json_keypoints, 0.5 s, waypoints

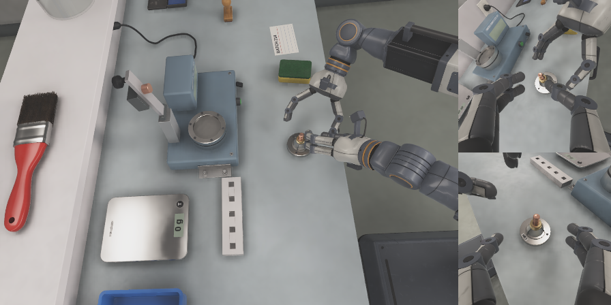R 537 -353 57, 44 63 -63, 85 -52 8, 103, tips 0 -61 146, 12 60 147, -12 60 147. L 530 -279 124, 53 -62 -58, -85 -32 -42, 31, tips 0 25 145, 12 -23 146, -12 -23 146. Camera 672 145 889, 8 -46 -88, -99 2 -10
{"right": {"points": [483.4, -429.1, 133.6, 484.1, -321.2, 52.8, 588.9, -385.1, 62.1], "thumb": [0.0, -60.6, 145.8], "index": [11.5, 59.6, 146.5], "middle": [-11.5, 59.6, 146.5]}, "left": {"points": [466.4, -204.0, 193.4, 508.0, -286.7, 112.9, 551.2, -270.3, 134.6], "thumb": [0.0, 24.7, 145.3], "index": [11.5, -23.4, 146.3], "middle": [-11.5, -23.4, 146.3]}}

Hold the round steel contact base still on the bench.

{"right": {"points": [492.0, -417.3, 120.7, 492.7, -309.3, 39.9, 597.7, -373.4, 49.2], "thumb": [0.0, -61.1, 145.6], "index": [11.5, 60.2, 146.6], "middle": [-11.5, 60.2, 146.6]}, "left": {"points": [466.5, -202.9, 194.8, 507.8, -285.7, 114.1, 551.5, -269.1, 136.1], "thumb": [0.0, 24.6, 145.1], "index": [11.5, -23.6, 146.1], "middle": [-11.5, -23.6, 146.1]}}
